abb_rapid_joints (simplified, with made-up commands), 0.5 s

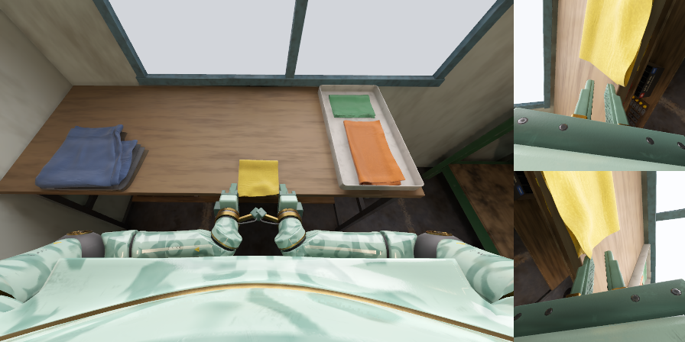R joints 26 28 -89 104 -13 -93 36, 383 -87 812, 88 2 -47, 47 0 88, 17. L joints 26 27 -89 103 -14 -92 35, 385 78 811, 88 -2 -47, -47 1 -88, 17. Torso joints 388. Base. Head 0 60. Camera 116 0 1408, 50 0 -87, 0 -100 0
T_ROB_R: MoveAbsJ [26.5,28.0,-88.9,103.7,-13.2,-92.6,36.5], v10, fine, tool0;
T_ROB_R: g_MoveTo 17.3;
T_ROB_L: MoveAbsJ [26.4,26.7,-88.6,102.5,-13.8,-92.0,35.4], v10, fine, tool0;
T_ROB_L: g_MoveTo 17.2;
Set_torso [388.4];
Set_base [0.0,0.0,0.0];
Set_head [0.1,60.0];

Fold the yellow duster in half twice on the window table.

T_ROB_R: MoveAbsJ [26.3,32.9,-87.7,109.8,-10.6,-92.6,34.4], v60, fine, tool0;
T_ROB_R: g_MoveTo 28.2;
T_ROB_L: MoveAbsJ [26.2,31.3,-87.2,109.0,-10.9,-92.4,33.1], v60, fine, tool0;
T_ROB_L: g_MoveTo 29.1;
